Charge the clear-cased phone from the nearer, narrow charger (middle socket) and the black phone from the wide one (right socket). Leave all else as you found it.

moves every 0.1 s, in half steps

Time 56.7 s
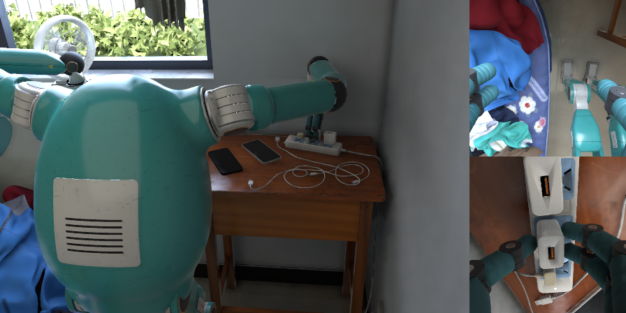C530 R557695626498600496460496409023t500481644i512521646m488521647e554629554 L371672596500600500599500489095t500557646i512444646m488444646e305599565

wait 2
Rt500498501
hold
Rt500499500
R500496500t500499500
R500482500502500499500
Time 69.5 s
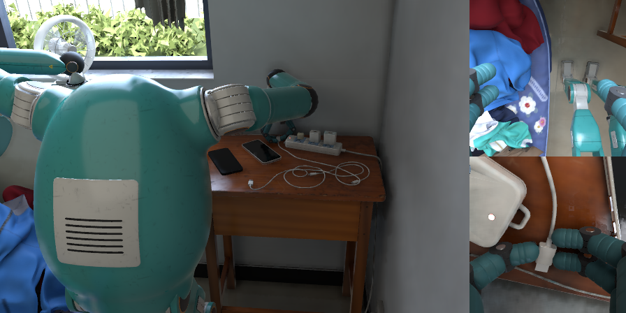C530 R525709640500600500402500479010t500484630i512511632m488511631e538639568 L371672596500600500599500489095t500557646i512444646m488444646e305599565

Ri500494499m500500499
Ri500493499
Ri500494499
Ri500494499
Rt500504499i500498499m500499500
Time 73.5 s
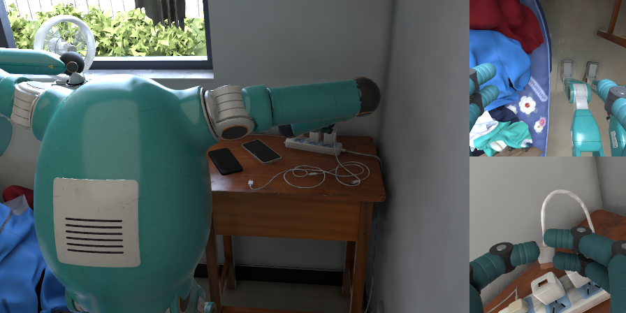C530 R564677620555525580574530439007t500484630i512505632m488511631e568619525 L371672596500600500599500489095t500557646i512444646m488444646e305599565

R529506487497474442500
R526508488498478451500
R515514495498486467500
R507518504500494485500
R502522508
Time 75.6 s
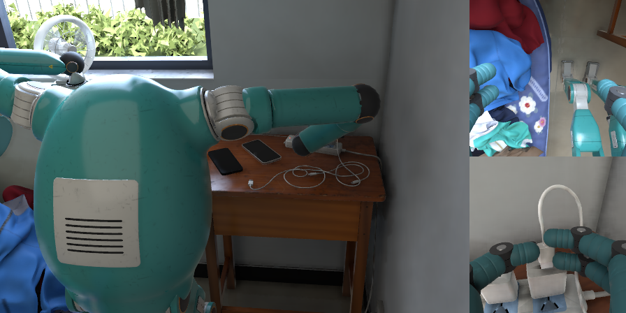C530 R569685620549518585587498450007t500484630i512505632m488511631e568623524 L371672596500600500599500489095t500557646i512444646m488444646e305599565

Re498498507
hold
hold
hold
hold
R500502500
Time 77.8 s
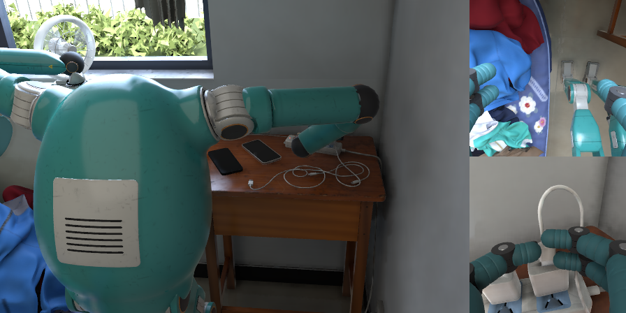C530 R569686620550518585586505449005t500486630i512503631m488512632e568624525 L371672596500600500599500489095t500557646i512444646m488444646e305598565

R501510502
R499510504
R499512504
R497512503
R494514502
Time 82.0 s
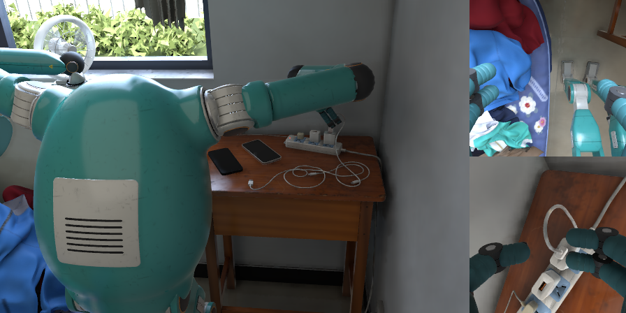C530 R570677622550580534518529406030t500476629i512523631m488523630e566612533 L371672596500600500599500489095t500557646i512444646m488444646e305598565

R508484519481544556500
R510484518479544554500
R510482518481544554500
R510484518484540551500
R511488515484538544500
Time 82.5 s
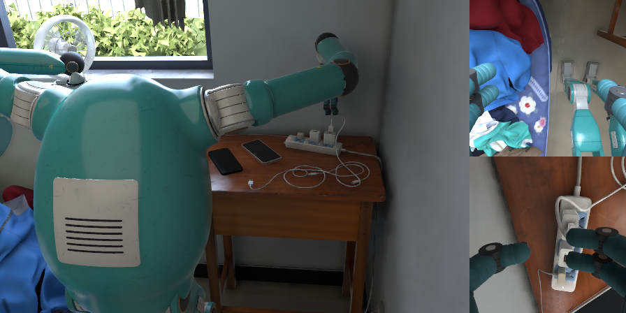C530 R571673626511599505469508405030t500476629i512523631m488523630e560614547 L371672596500600500599500489095t500557646i512444646m488444646e305598565

R507492510487528533500
R503496503494512516500
R502498499499504502500
hold
hold
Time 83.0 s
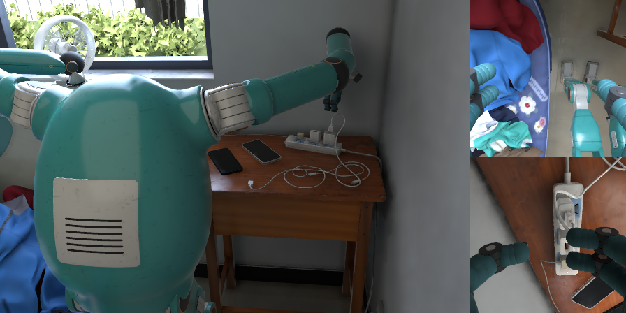C530 R572672627500600500460500409030t500476629i512523631m488523630e555616554 L371672596500600500599500489095t500557646i512444646m488444646e305598565

hold
hold
R502502499
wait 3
Rt500498502i500502502m500502502
Rt500488511i500512511m500512511
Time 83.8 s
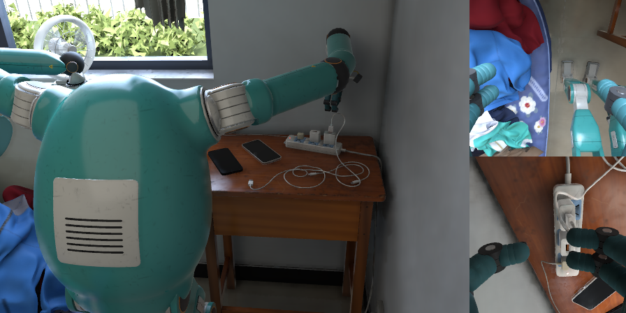C530 R572673627500600500460500409033t500475631i512525632m488524632e555616554 L371672596500600500599500489095t500557646i512444646m488444646e305598565

Rt500470517i500531517m500531517
Rt500460514i500538514m500539514
Rt500463505i500533505m500533506
Ri500518500
Rt500489498i500512498m500511498
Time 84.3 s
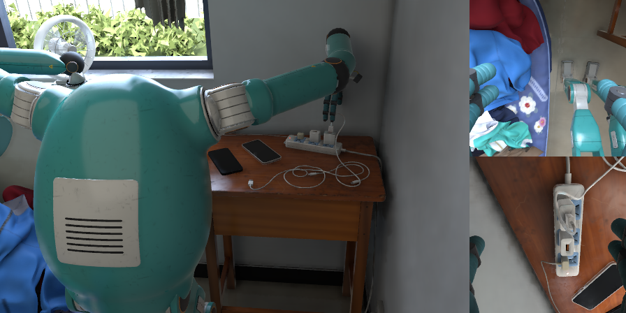C530 R572673627500600500460500409122t500429647i512567648m488568648e555616554 L371672596500600500599500489095t500557646i512444646m488444646e305598565

Rm500506499
hold
hold
Rt500509500i500491500m500491500
Rt500513500i500488500m500488500
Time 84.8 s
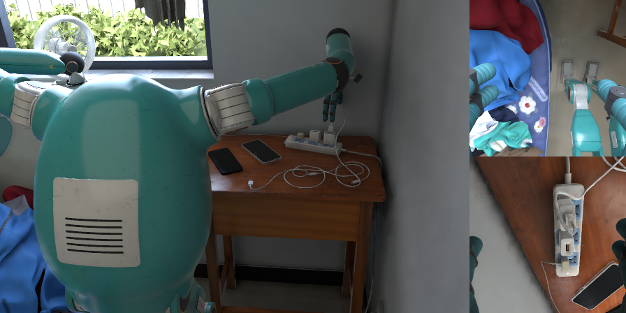C530 R572672627500600500460500409126t500427646i512572647m488572647e555616554 L371672596500600500599500489095t500557646i512444646m488444646e305598565

Rt500511500i500489500m500489500
Rt500508499i500489499m500490499
Rt500506500i500489500m500489500
Rt500506500i500489500m500489500
Rt500506500i500488500m500488500
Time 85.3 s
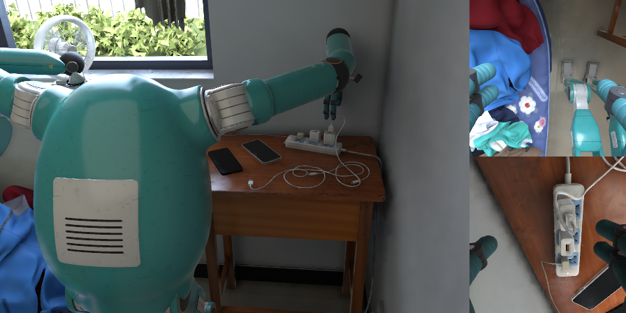C530 R572672627500600500460500409091t500443646i512551647m488551647e555616554 L371672596500600500599500489095t500557646i512444646m488444646e305598565

Rt500507500i500488500m500489500
Rt500508500i500488500m500489500
Rt500508500i500488500m500488500
Rt500509500i500488500m500488500
Rt500509500i500488500m500488500
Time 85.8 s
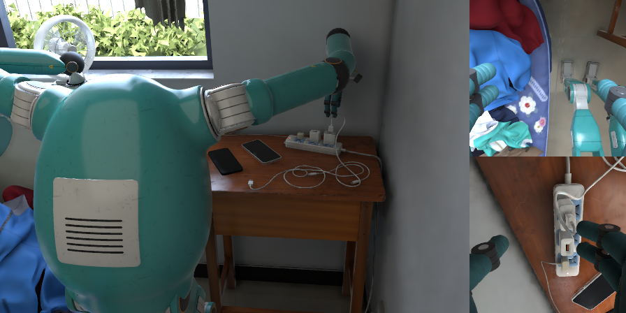C530 R572673627500600500460500409065t500453646i512535647m488536647e555616554 L371672596500600500599500489095t500557646i512444646m488444646e305598565

Rt500509500i500495500m500494500
Rt500511500i500495500m500494500
Rt500512500i500496500m500495500
Rt500508500i500499500m500499500
Rt500507498i500493498m500492498
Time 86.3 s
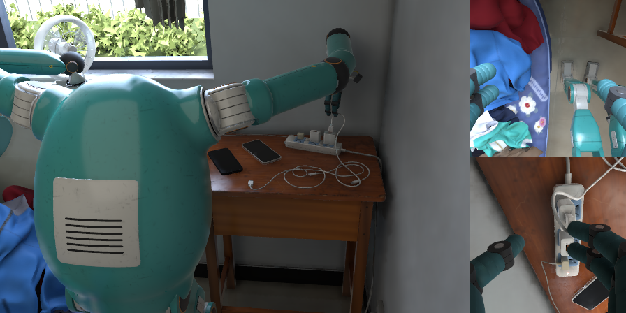C530 R572673627500600500460500409040t500469646i512527647m488527647e555616554 L371672596500600500599500489095t500557646i512444646m488444646e305598565

Rt500504500i500499500m500499500
Rt500506499i500495499m500495499
Rt500512497i500492498m500491498
Rt500500501i500502500m500502500
Rt500497501i500504501
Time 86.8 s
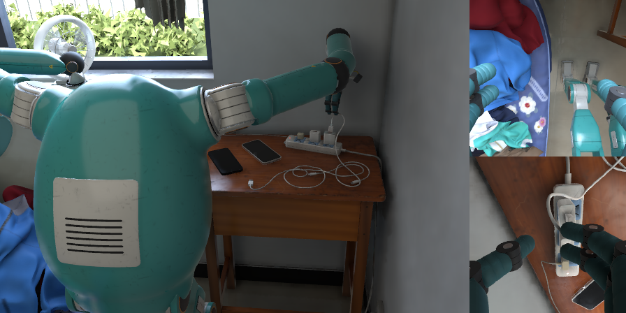C530 R572673627500600500460500409023t500479644i512520645m488519645e555616554 L371672596500600500599500489095t500557646i512444646m488444646e305598565

hold
hold
R500504500
R500514500
R500520500
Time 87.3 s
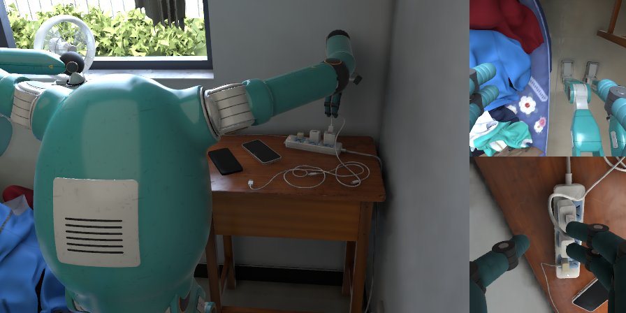C530 R572675627500600500460500409034t500474645i512525646m488525646e555616554 L371672596500600500599500489095t500557646i512444646m488444646e305598565

R499520498
R499520498
R499522498
R500516500
R500508500
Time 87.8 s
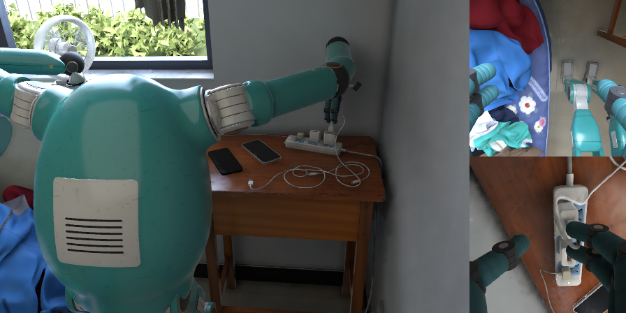C530 R572679627500600500460500409034t500474645i512525646m488525646e555619554 L371672596500600500599500489095t500557646i512444646m488444646e305598565

hold
hold
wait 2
R496498493t500504500i500496500m500497500e507490489
R492498488t500511500i500489500m500489500
R493498492t500506498i500495499m500495499
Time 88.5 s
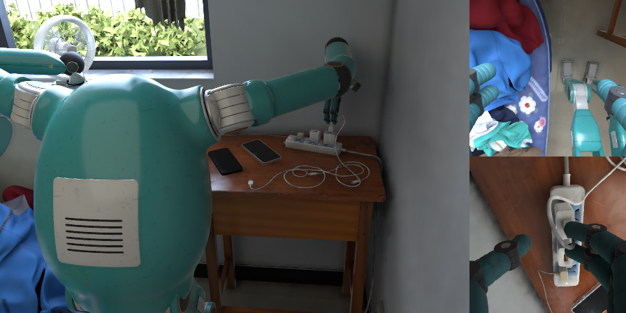C530 R571679625500600500460500409027t500478645i512521646m488522646e557618552 L371672596500600500599500489095t500557646i512444646m488444646e305598565

R497500497t500502500i500498500m500499500
R499504496t500504500i500496500m500496500
R498506492t500502501i500497501m500497501
R496506493t500504500i500496500m500496500
R497506497t500503499i500497499
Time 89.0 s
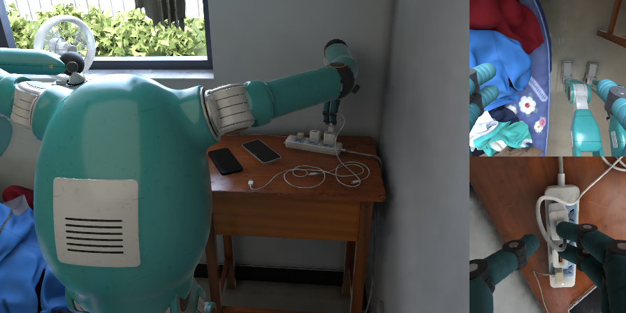C530 R570680624500600500460500409015t500484645i512516647m488517647e558618550 L371672596500600500599500489095t500557646i512444646m488444646e305598565

R499508498t500513495i500490496m500490496
R499508498t500502499i500498499m500497499
R499508498t500506497i500494498m500494498
R499508498t500494503i500504502m500503502
R499506498
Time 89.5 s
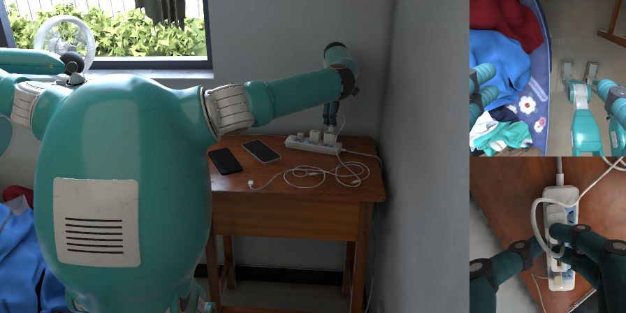C530 R570682623500600500460500409002t500491642i512509644m488510644e558619550 L371672596500600500599500489095t500557646i512444646m488444646e305598565

R499506498
R499508496i500505502m500502501
R498508494i500506503m500502501
R503510495i500508503m500503501
R506510498i500509504
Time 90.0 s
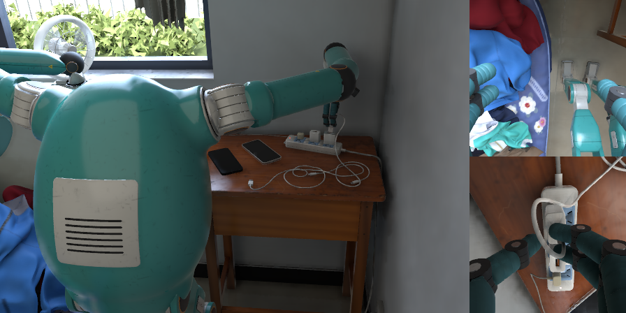C530 R570682623500600500460500409008t500485645i512509644m488513646e559619549 L371672596500600500599500489095t500557646i512444646m488444646e305598565

R504512501i500510504
R505514503i500510505m500503502
R503516503i500511505
R499518502
R496520501i500511504
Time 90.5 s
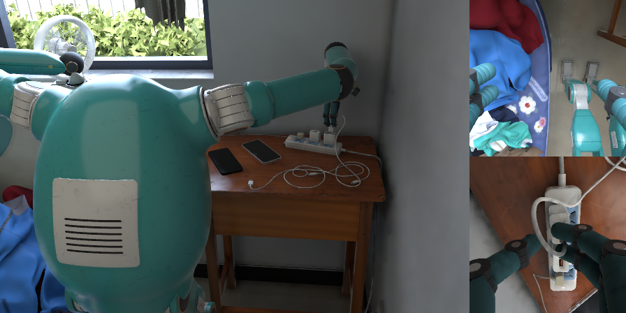C530 R570682624500600500459500409010t500485645i512511645m488515647e558619550 L371672596500600500599500489095t500557646i512444646m488444646e305598565

R493520498
R492522494i500513505
R493522492i500514505
R497522490i500516506
R501522489i500517506m500501500
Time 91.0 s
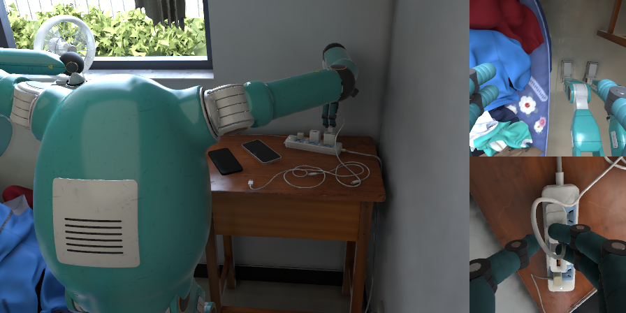C530 R569683623500600500460500409009t500485645i512508644m488515647e558619549 L371672596500600500599500489095t500557646i512444646m488444646e305599565

R506524492i500519507
R509524495i500521507
R510524497i500522508
R509524502i500523508m500500501
R505524503i500524508m500499500
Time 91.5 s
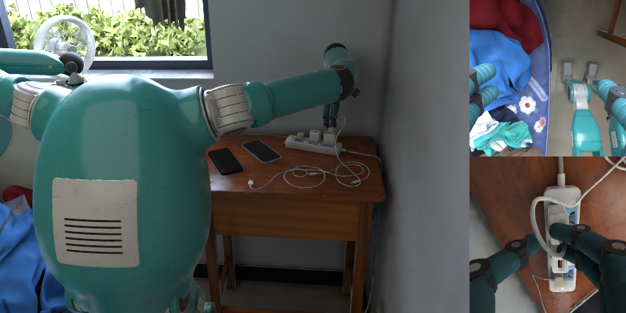C530 R570683624500600501460500409011t500485645i512510645m488516647e558619550 L371672596500600500599500489095t500557646i512444646m488444646e305598565

R501526502i500524507
R496526499i500524507m500497499
R493526496m500496498
R491526492i500525506m500496498
R491526490m500496498
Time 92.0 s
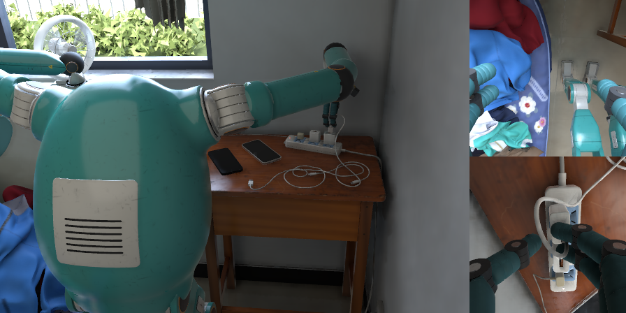C530 R570683624501600500459501409010t500485645i512511645m488515646e558619550 L371672596500600500599500489095t500557646i512444646m488444646e305599565

R496526493i500527507m500497499
R503524495m500498500
Ri500528507
Ri500528507m500501501
R500526494i500529507
hold
R500524494i500529506m500501500
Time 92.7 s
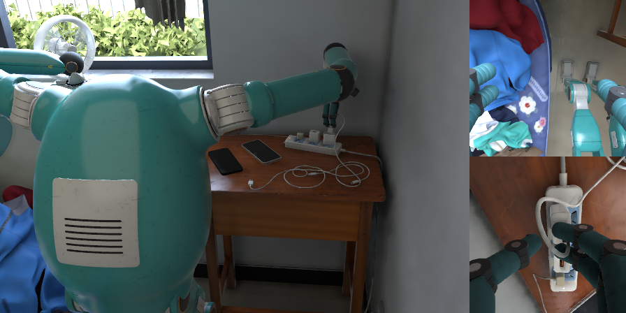C530 R570683624500600501460501409010t500485645i512512646m488513646e558619550 L371672596500600500599500489095t500557646i512444646m488444646e305598565

R501514498i500530506m500501500
R502504499
R502500499
R499500498i500516502
R498502494i500506501
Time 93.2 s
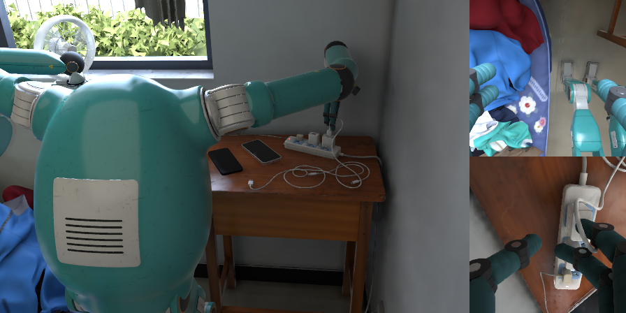C530 R570682624500600500460500408022t500485645i512535652m488514646e558619550 L371672596500600500599500489095t500557646i512444646m488444646e305599565

R497504490i500499500
R498508492i500494499
R499512496i500492499
R500514500i500492498
R498512501i500491498
